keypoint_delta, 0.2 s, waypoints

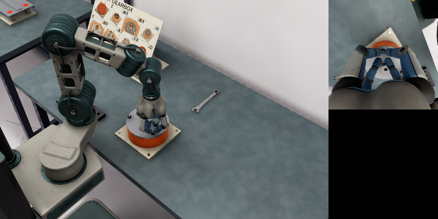R -40 988 864, 0 100 0, -82 0 57, 19, tips 0 -19 157, 19 0 157, 0 19 158, -19 0 157. Base. Camera 1966, 0 72 69, 100 0 0

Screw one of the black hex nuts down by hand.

R500507497499500508501500492t500500500i500500500m500500500r500500500 B500500500
